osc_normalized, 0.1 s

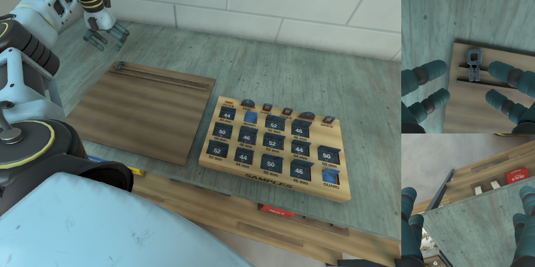R 332 -370 186, 0 0 -100, 0 100 0, 112, tips 19 -66 131, 19 66 131, -19 66 131, -19 -66 131. L 433 660 74, 4 2 -100, 50 -87 0, 39, tips 18 27 112, 19 -28 113, -19 -28 113, -19 28 112. Base. Head 36 56. Camera 110 42 464, 45 33 -83, 59 -81 0

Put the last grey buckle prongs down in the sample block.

[0.000, 0.000, 0.000, 0.000, 0.000, 0.000, -1.00, 0.000, 0.000, 0.000, 0.000, 0.000, 0.000, 0.000, 0.000, 0.000, 0.000, 0.000, 0.000, -0.001, -0.006, -0.027, 0.000, 0.000, 0.000, 0.54, -0.002, -0.009, 0.003, 0.000, 0.018, 0.004, 0.000, 0.013, 0.004, 0.000, -0.010, 0.008, 0.000, 0.000, 0.000, 0.000, 0.000]
